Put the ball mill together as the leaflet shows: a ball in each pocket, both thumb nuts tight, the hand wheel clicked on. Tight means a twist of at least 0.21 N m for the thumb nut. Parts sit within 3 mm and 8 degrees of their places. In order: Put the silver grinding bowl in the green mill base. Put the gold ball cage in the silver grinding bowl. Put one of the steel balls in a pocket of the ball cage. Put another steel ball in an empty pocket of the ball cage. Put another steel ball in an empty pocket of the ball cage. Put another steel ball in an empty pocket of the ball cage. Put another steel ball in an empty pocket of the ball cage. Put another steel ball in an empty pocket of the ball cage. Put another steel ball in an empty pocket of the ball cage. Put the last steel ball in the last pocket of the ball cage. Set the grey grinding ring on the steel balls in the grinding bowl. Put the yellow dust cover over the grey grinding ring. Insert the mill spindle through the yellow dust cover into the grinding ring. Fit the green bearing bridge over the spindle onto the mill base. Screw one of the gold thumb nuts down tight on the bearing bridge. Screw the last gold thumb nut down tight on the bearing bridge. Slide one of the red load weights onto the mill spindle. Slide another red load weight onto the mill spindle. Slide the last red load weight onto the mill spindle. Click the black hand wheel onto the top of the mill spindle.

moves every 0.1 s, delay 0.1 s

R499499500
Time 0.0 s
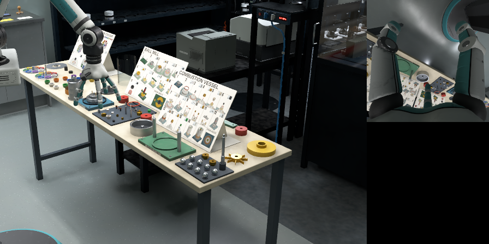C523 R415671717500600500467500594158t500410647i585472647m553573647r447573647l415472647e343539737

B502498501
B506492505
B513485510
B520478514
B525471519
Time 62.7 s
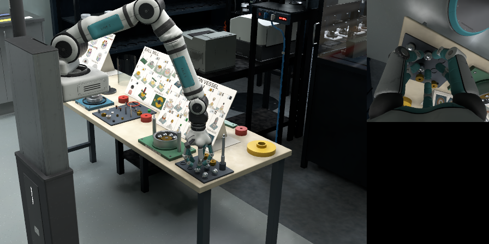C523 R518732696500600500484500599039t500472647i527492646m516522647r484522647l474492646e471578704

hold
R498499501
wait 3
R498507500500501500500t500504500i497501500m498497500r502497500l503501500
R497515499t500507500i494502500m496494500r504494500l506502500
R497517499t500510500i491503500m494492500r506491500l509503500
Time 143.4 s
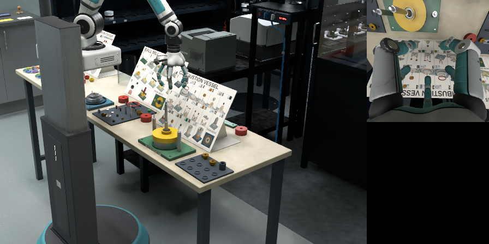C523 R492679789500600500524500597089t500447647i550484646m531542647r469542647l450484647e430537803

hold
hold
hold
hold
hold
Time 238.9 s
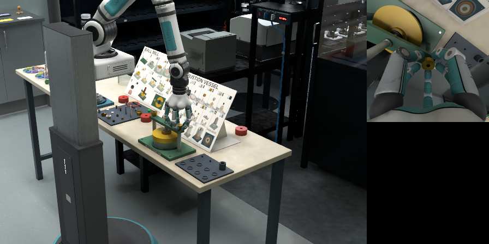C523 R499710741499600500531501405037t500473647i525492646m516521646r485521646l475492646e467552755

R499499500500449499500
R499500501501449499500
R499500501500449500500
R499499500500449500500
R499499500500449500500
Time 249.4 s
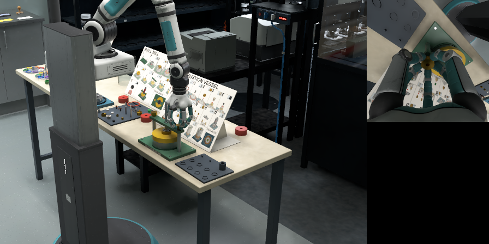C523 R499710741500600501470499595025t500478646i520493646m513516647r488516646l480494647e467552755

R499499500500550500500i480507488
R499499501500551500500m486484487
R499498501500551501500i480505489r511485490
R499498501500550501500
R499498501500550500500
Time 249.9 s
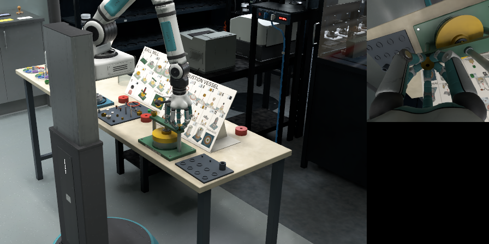C523 R499711741500600501561500579022t500480645i518494646m512515646r489515645l481494646e467552755

R499498501500550500500
R499499501500551500500
R499499501500551500500
R498498501500550501500
R498499501500550501500
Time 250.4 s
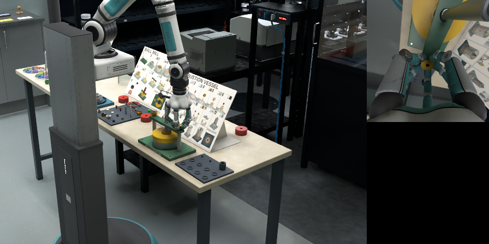C523 R499711741500600501600500495022t500480645i518494646m512515646r489515645l480494646e467552755

R499499501500551500500
R498498501500551500500m485484487r511485489l522506487
R498499501500550500500
R499499501500548501500
R499498501500541501500
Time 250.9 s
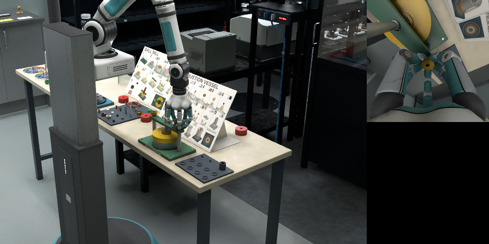C523 R499711740500600501553500415022t500480645i518494646m512515646r489515645l481494646e467552755

R499498501500534500500
R499499502500531500500
R499498502500530500500i481504489
R499498501500530500500
R499499501500530500500
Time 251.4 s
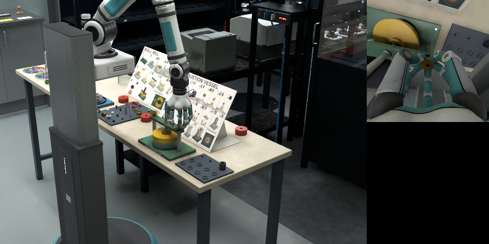C523 R499711740500600501488501401022t500480645i518495646m512515646r489515645l481494646e467552755

R499498502500530500500
R499498502500530500500
R499498501500530500500m483485487r509484489l522506486
R499498501500530500500
R499498501500531500500
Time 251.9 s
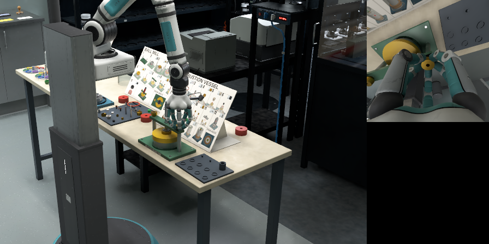C523 R499711740500600501436500423023t500480645i518493646m514514646r490516645l481495646e467552755

R499498501500531501500i481506489m481487487r507483490l522503487
R500498501500531501500
R499498501500529500500i484510490m479488486r504481490l522500487
R499498502500521500500i486513490m482487487r502479490l523497487
R499498502500514500500i487516490r500479490l524494487
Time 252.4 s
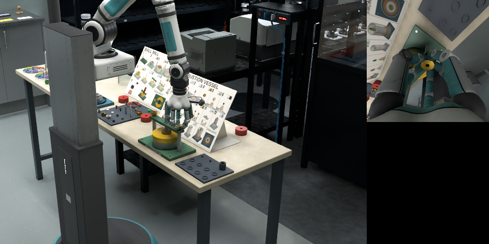C523 R499711740500600501405500470022t500480645i515488645m512514645r494518645l480499645e467552755

R500498502500511500500t500514492i488518490m482488488r498478490l524493487
R500498502500511500500i488519490r498477490l524493487
R499498502500511500500i488520490r497476490l524493487
R499499501500499500500i489521490r496476489l524493487
Ri489522490r496475489l524492487
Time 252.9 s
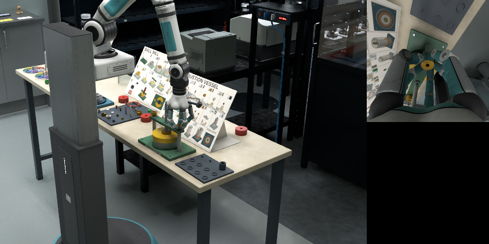C523 R498711740500600501400500492022t500480645i515488645m512514645r494518645l481497645e467552755

R499499501500498500500
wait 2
R499500502t500511494i488515491m488489491r500480491l520500489
Rt500504498i495505497m495496497r501493497l508499497
Rt500499500i500499500m500501500r499500500l500501500
R499498501r499500500l499500500
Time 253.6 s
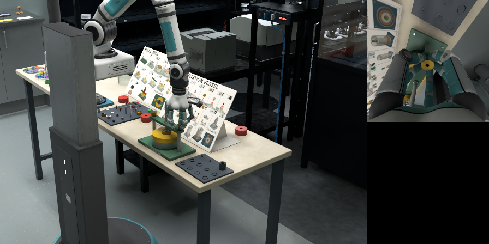C523 R499711740500600501401500486022t500480645i517491646m512514645r494518645l481494646e467552755

R499489501t500499500i501501500m499501500r498500500l499499500
R500477501m500500499
R502462503t500498499i502501499m501501499r498501499l498498499
R505452506500499500500t500493500i508499500m505506500r494505500l494498500
R510450510500497500500t500489501i512498500m507510501r491508501l490497501
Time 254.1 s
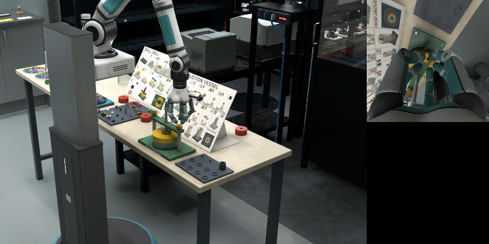C523 R499701741500600501401500487026t500478645i518491646m512516645r492519645l479493646e461546759

R517452514500495500500t500487501i514498501m508512501r489509502l488496501
R524457519500494500500t500487501i514498501m508511501r490510502l488496501
R529462523500493501500t500488501i513497501m507511501r491510501l488496501
R534468526501493501500t500490500i511497500m506509500r492509500l489496500
R536473528501493500500t500494500
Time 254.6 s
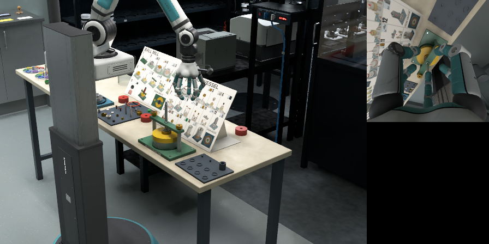C523 R510676750500600500403500477062t500460647i537488647m523531647r479531647l464488647e447536770

R538478530500492500500
R539482532500492500500
R540486532501492499500m501501500
R540488532501491499500
R540488532501491500500
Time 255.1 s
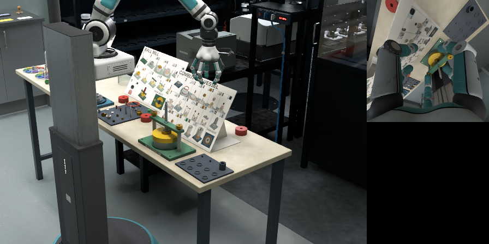C523 R532665766500600500407500463075t500454647i543486647m527537646r473537647l456486647e453538776

R541490532500491500500
R541497532500491499500
R539505532501491499500
R536517529501491499500
R532528526500492499500
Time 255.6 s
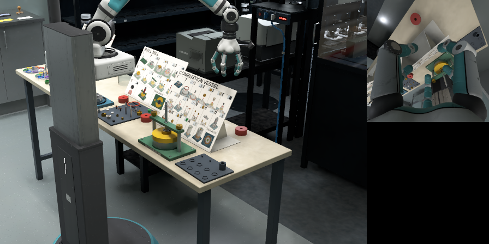C523 R555662784499600500415499447076t500454647i544485647m527537646r473537646l456486647e467547782

R527537521500492499500
R521544516500492499500
R515548512501493499500
R512550510501493499500
R509551507500494499500
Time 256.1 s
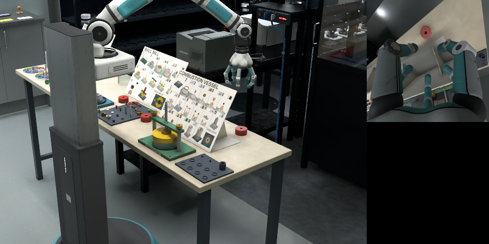C523 R569684796499600500424499435076t500454647i544485647m527537646r473537646l456486647e484566788

R506552505500495499500
R504553503500496499500
R503553502500497498500
R501551502
R500548501
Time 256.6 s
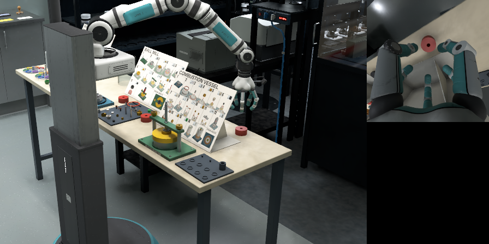C523 R573713799499600500430499428076t500454647i544485647m527537646r473537646l456486647e495586790

R499538500
R499526499
R498512499
R498503500
hold
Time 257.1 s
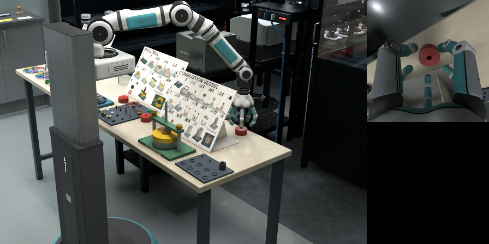C523 R574732799500600500431500428076t500454647i544485647m527537646r473537646l456486647e499600791

R499499500
hold
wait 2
R498508498t500504500i497501500m498498500r502497500l503501500
R498517496500500501500t500507500i493503500m496495500r504494500l506502500
R499520497t500510500i490503500m494492500r506492500l509503500
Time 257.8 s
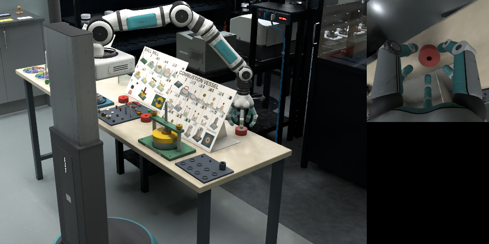C523 R574733799501600500431500428075t500455647i543486647m527537646r473537646l457486647e499601791

R500516499t500511500i489504500m494491500r506491500l511504500
R499508500t500502500i496501500m497496500r503496500l505502500
Rt500510496i486505495m492489495r508488495l513504495
Rt500523489i471510484m482475485r518475484l529509485
Rt500534481i457514470m474464471r526464470l542514470
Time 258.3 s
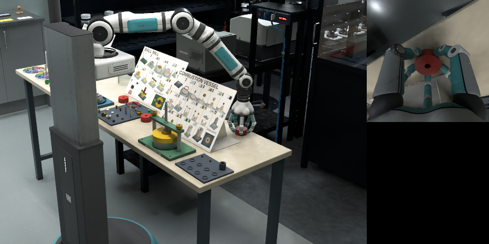C523 R574741798499600500431499428054t500465646i532489646m521528646r480528646l467489646e500608790

R499498500t500534480i457514468m473463469r527463468l543514469
Rm473464469l543513469
hold
hold
R498497499
R498496499
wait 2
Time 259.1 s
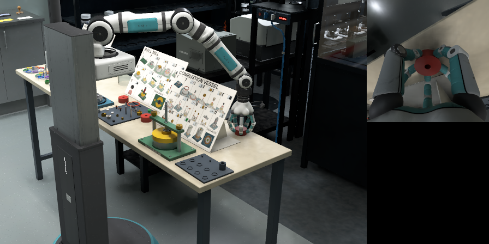C523 R573741798499600500431499428050t500468645i530490645m520527645r480527645l468491645e500607790

hold
R499487500
R499475500
R499460500
R498450500
R498444500
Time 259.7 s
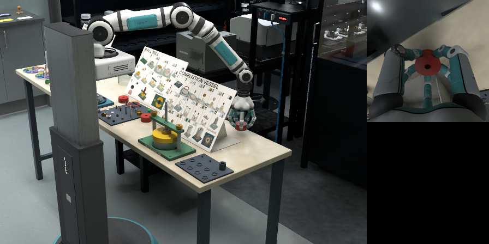C523 R573732798500600500431500428050t500468645i530490645m520527645r480527645l468491645e499599790

R497444499i458513469m472465469r528464468l543512469
R497445499
R496445498
R494445497
R493446496
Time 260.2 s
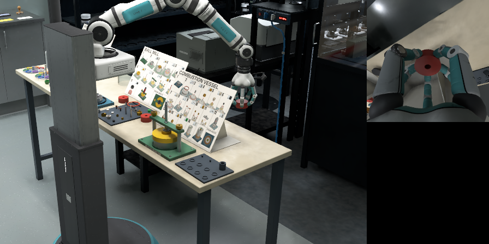C523 R572702797500600500431500428050t500468645i530490645m520527645r480527645l468491645e491577789

R491446496
R488447494
R484449491
R478453488
R469466484
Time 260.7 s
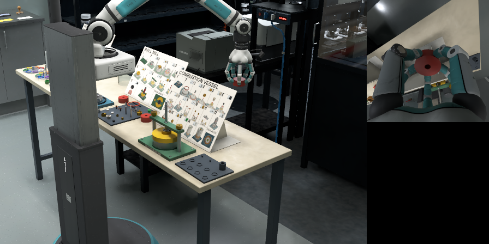C523 R567674794500600500431500428050t500468645i530490645m520527645r480527645l468491645e479559787

R461480479
R456491476
R455495475
R454498475
R453498475
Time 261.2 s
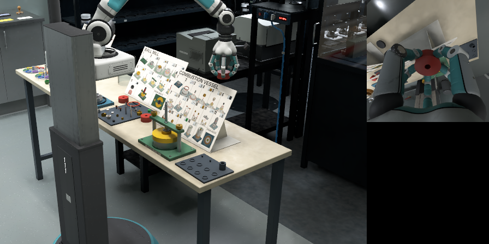C523 R546665783500600500431500428050t500468645i530490645m520527645r480527645l468490645e462544782

R453498474
R454501475
R458512477
R463524480
R474536486
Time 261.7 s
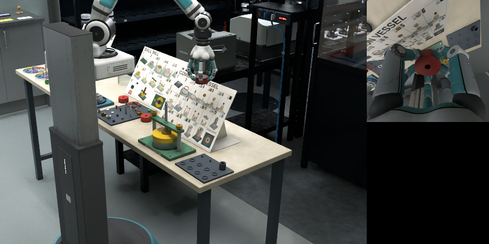C523 R521667769500600500430500428050t500468645i530490645m520527645r480527645l468491645e447535777

R484541492
R493534496
R497523498t500532481m471466469r529465468l543511469
R498510499
hold
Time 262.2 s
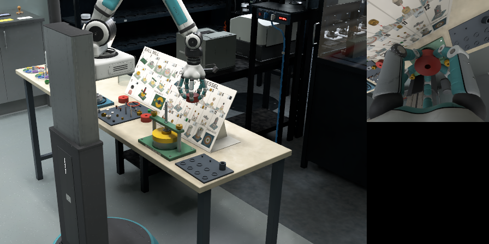C523 R513687765499600500431499428050t500468645i530490645m519527645r480527645l468490645e456540774

hold
hold
hold
hold
R500499500
hold
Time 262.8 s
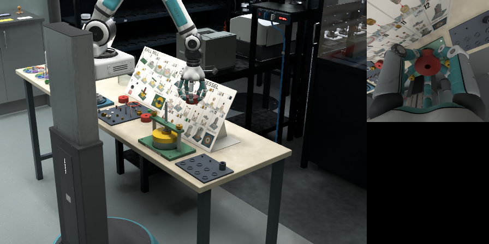C523 R513688765499600500431499428050t500468645i530491645m519527645r480527645l468490645e457541774

hold
hold
B499503500
B496510500
B491521500
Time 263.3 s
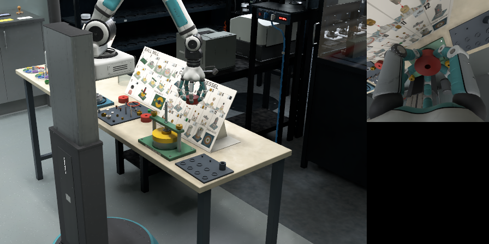C523 R513688765499600500431499428050t500468645i530491645m519527645r480527645l468490645e457541774

B487532500
B484540499
B482544499
B481545500
B481543500
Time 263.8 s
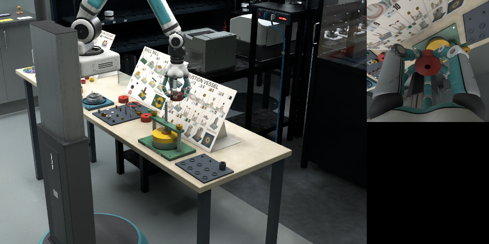C523 R493688776500600500430499428050t500468645i530491645m519527645r480527645l468490645e440541784

B483539500
B487532500
B491523500
B495511500
hold
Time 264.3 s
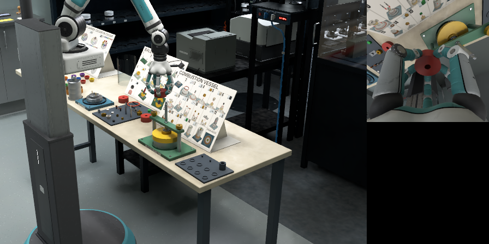C523 R476688785500600500430500428050t500468645i530491645m519527645r480527645l468490645e421541794

hold
hold
hold
hold
hold
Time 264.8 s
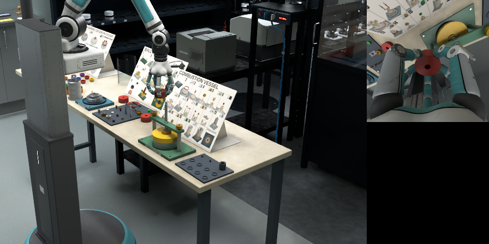C523 R477688785499600500430499428050t500468645i530491645m519527645r480527645l468490645e421541794

hold
hold
R500487497
R501477492
R505475477m471466469r530465468l543512469
R509479462
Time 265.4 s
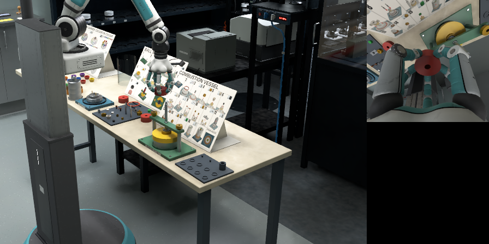C523 R478683783500600500430499428050t500468645i530491645m519527645r480527645l468490645e417539794

R512488453
R513498454
R509507466
R505510481
R501506493
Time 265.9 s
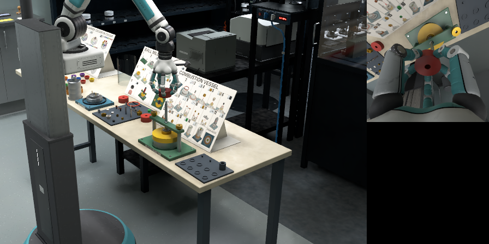C523 R483680761499600500430500428050t500468645i530491645m519527645r480527645l468490645e420542785

R499500499
hold
hold
hold
hold
hold
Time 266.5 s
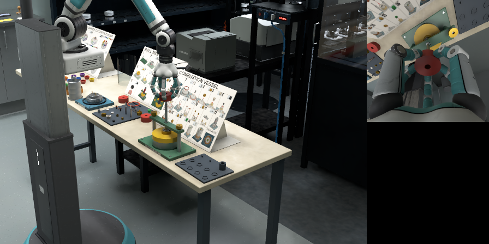C523 R484682759499600500430499428050t500468645i530491645m519527645r480527645l468490645e421543784

hold
hold
R498497501
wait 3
R499498500
R500499499
R501500499i459512470m470466469r531466468
R500501500
